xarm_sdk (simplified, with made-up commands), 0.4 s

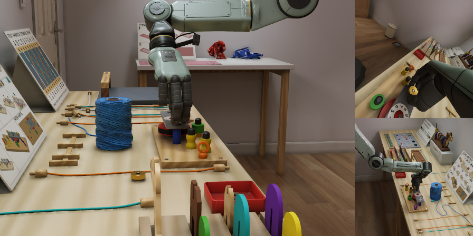R 599 128 85, -1 -1 -100, -30 95 0, 20, tips 20 36 148, 31 75 149, 8 75 149, -13 51 68. Camera 514 1229 318, 7 -97 -21, -100 -8 1
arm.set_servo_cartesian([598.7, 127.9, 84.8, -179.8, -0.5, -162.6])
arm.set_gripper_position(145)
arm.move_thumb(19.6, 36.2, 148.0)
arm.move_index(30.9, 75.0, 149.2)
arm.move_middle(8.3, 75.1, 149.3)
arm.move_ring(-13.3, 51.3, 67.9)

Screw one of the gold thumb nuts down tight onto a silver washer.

arm.set_servo_cartesian([598.9, 129.2, 84.8, -179.9, -0.1, -200.7])
arm.set_gripper_position(33)
arm.move_thumb(22.6, 58.7, 141.0)
arm.move_index(28.9, 65.5, 146.2)
arm.move_middle(7.3, 64.6, 145.3)
arm.move_ring(-13.3, 52.2, 67.7)
